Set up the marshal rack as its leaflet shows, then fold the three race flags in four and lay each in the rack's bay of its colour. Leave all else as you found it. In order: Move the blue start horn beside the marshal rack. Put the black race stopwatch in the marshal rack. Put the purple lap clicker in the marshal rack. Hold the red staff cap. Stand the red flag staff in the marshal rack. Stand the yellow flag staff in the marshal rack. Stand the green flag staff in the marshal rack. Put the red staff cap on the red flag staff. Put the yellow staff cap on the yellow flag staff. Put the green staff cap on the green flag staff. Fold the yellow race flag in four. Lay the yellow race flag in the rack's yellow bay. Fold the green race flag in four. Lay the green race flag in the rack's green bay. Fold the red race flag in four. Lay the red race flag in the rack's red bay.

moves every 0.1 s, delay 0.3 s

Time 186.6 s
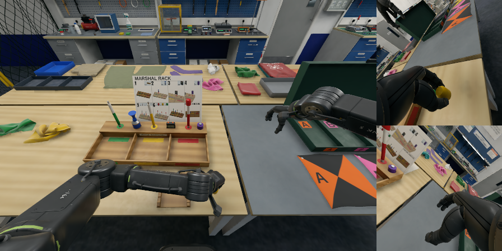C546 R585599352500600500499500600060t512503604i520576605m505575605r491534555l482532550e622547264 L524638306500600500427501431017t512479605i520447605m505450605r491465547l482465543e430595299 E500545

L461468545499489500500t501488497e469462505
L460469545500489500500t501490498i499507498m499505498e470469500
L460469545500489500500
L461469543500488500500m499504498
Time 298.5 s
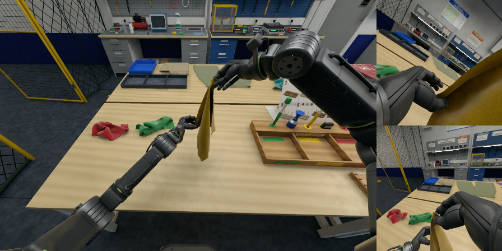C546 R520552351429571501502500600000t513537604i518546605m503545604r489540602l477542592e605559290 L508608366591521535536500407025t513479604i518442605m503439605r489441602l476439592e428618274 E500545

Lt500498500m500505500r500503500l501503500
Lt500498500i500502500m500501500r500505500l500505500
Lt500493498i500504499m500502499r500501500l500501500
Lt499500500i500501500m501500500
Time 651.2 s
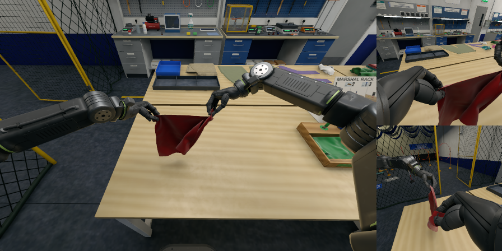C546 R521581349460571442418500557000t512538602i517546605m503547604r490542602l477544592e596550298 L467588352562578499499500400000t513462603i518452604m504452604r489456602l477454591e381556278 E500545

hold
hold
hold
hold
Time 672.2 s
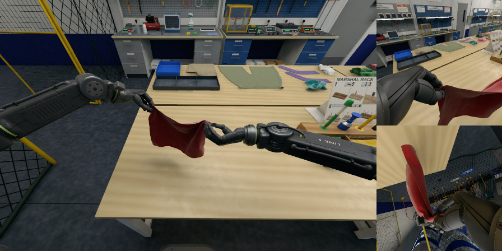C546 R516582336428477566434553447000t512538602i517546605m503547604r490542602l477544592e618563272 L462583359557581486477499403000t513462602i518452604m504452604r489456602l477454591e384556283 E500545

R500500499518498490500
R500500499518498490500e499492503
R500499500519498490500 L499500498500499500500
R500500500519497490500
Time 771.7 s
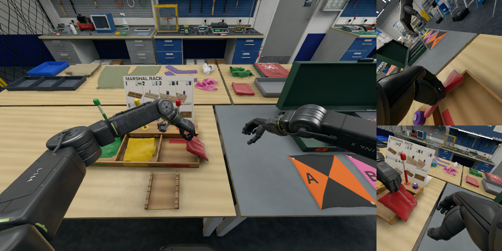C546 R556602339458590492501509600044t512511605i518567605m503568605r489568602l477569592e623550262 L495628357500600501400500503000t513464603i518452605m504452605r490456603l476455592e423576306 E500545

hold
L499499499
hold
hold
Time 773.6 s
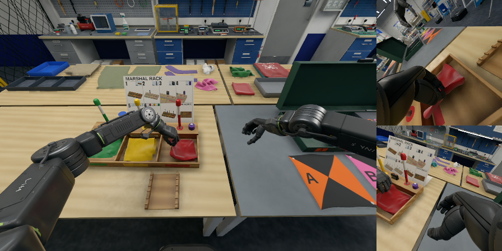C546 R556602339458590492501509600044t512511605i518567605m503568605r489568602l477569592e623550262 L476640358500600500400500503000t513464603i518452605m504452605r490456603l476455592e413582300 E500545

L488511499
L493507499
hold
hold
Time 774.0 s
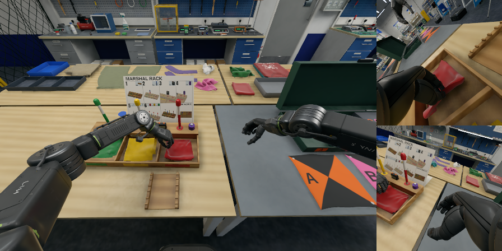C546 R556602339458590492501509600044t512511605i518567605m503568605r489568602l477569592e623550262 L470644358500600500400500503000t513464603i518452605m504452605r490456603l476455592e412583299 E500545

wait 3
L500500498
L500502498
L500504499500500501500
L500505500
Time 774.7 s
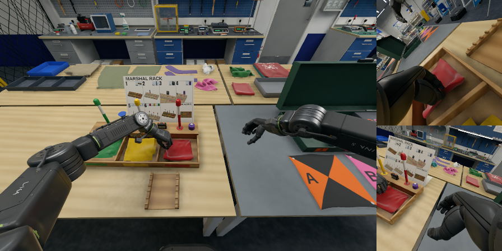C546 R556602339458590492501509600044t512511605i518567605m503568605r489568602l477569592e623550262 L469645358500600500400500503000t513464603i518452605m504452605r490456603l476455592e412583299 E500545

L501504500
L501503499
hold
hold
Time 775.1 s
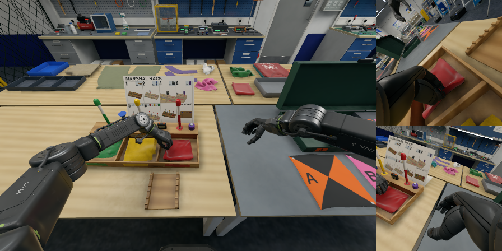C546 R556602339458590492501509600044t512511605i518567605m503568605r489568602l477569592e623550262 L469647358499600500400499503000t513464603i518452605m504452605r490456603l476455592e413584299 E500545

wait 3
Lt501490495i499507497m500503499r500499500l500499500
Lt500499499i499501499m500499500r499495500l499495500
Lt499509501i500496500m500495500r500493499l500493500
Lt499511502i500494501m500494501r500493499l500491500
Lt500512502i500494501r500493500
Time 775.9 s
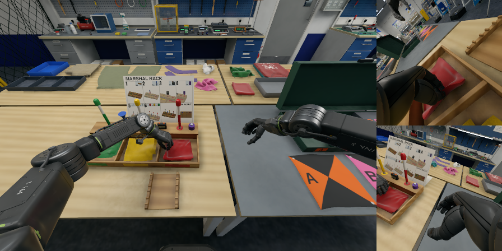C546 R556602339458590492501509600044t512511605i518567605m503568605r489568602l477569592e623550262 L469647358499600500400499503000t513464603i518452605m504452605r490456603l476455592e413584299 E500545

Lt500506500i500497500l501495500
Lt500502500
hold
hold
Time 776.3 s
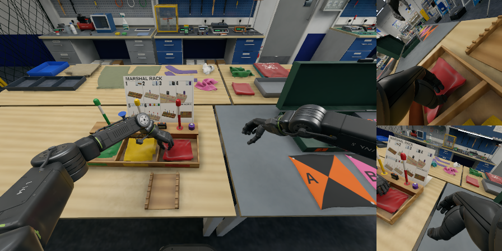C546 R556602339458590492501509600044t512511605i518567605m503568605r489568602l477569592e623550262 L469647358499600500400499503016t513475605i517446606m504446606r490447602l476446592e413584299 E500545

L499498499i500499500r500499500l500499500
L499495499
L499490499501500500500
L499484499t500503500i500498500m500497499r500498500l500498500
L499478498501499500500t500508500i500492500m500492499r500492500l500492500
L499472496500498500500t500513500i500487500m500487500r500490500l500490500
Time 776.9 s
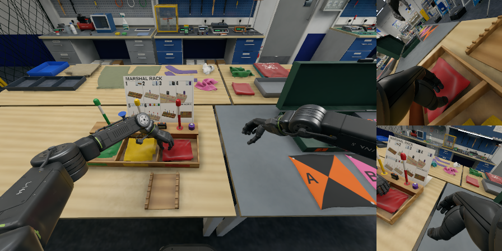C546 R556602339458590492501509600044t512511605i518567605m503568605r489568602l477569592e623550262 L469647358499600500400499503017t512476605i517445605m504446606r489445602l477443592e413583299 E500545

L497463493500495500500t500514500i500486500m500486500r500489500l500487500
L496454489500492499500t500501500i501500500m499500500r500499500l500499500
L493450485500489499500t500502500i500499500m500499500r500497500l500498500e469476489
L491452481499487499500t500505500i500495500m500495500r500493500l500494500e468475487
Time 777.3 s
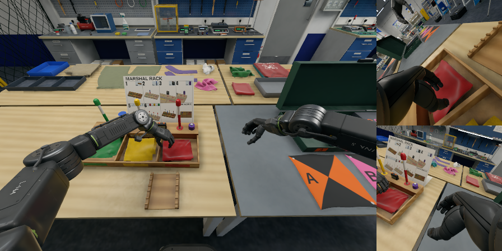C546 R556602339458590492501509600044t512511605i518567605m503568605r489568602l477569592e623550262 L469640357499600501400499501036t512485605i517436605m504436605r489437602l477435592e409580298 E500545

L489457479497484499500t500513500i500487500m500487500r500486500l500488498
L488462478495481498500t500517500i500484500m500483500r500485500l500486496
L487467477495479497500t500518499i500486500m500482500r500482500l500489495
L486471475494479497500i500491499
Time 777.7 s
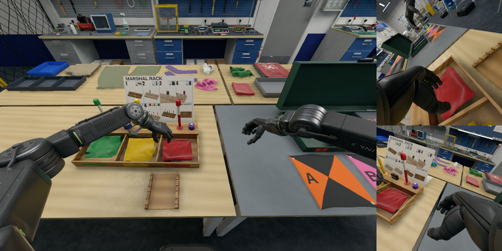C546 R556602339458590492501509600044t512511605i518567605m503568605r489568602l477569592e623550262 L467625353499600501401500489047t512490605i518430605m503431605r489430603l477427592e398572294 E500545

L485472475495478497500i500494499r500493499l500494497
L484473475494478497500l500496498
L483475474494478497500
L482478472494479497500
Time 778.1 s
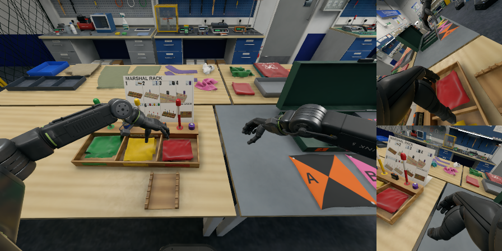C546 R556602339458590492501509600044t512511605i518567605m503568605r489568602l477569592e623550262 L463614346502600496405501467080t512509604i518414605m503411605r489411603l477415588e389567286 E500545

L480482470495479497500
L480485470495479497500
L482490473495482498500
L486494479496486498500
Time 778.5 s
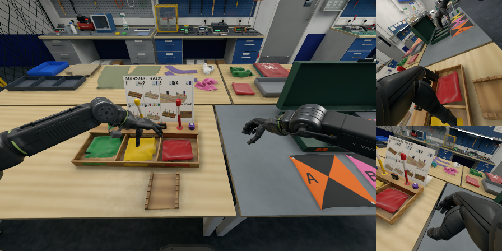C546 R556602339458590492501509600044t512511605i518567605m503568605r489568602l477569592e623550262 L458606338507599491416501445080t512510603i518411604m503410605r489410602l477412586e381563277 E500545

L492498487497491499500
L496499493
hold
hold
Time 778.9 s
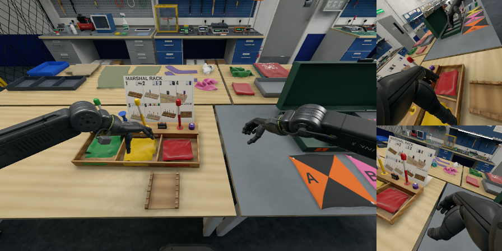C546 R556602340458590492501509600044t512511605i518567605m503568605r489568602l477569592e623550263 L453603330512599489429500429080t512510603i518411604m503410605r489410602l477412586e376560268 E500545

hold
hold
hold
hold
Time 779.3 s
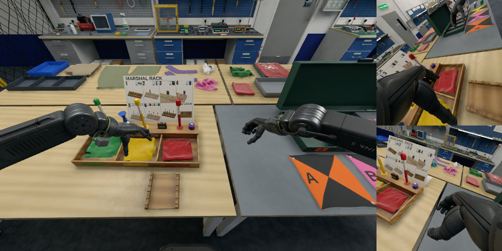C546 R556602340458590492501509600044t512511605i518567605m503568605r489568602l477569592e623550262 L453603329512599488430500428080t512510603i518411604m503410605r489410602l477412586e375560267 E500545

hold
hold
hold
hold
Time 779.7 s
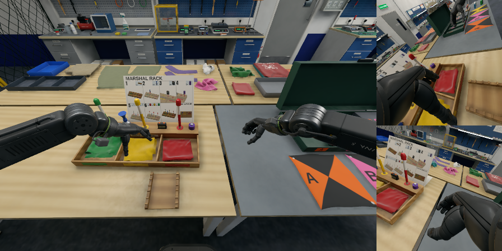C546 R556602340458590492501509600044t512511605i518567605m503568605r489568602l477569592e623550262 L453603329512599488430500428080t512510603i518411604m503410605r489410602l477412586e375560268 E500545

hold
hold
hold
hold
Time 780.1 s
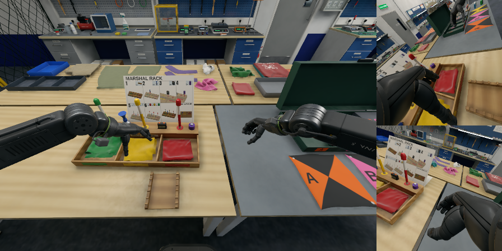C546 R556602340458590492501509600044t512511605i518567605m503568605r489568602l477569592e623550262 L453603329512599488430500428080t512510603i518411604m503410605r489410602l477412586e375560267 E500545

done
